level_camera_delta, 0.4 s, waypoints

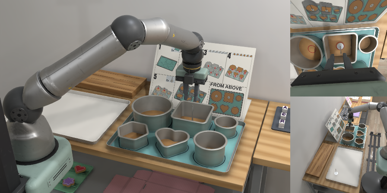R 150 756 1327, 0 100 0, 93 0 -37, 28. Base. Camera 1736, -2 49 87, 100 3 0

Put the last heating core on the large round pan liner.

R497494501500500500503 B500500500
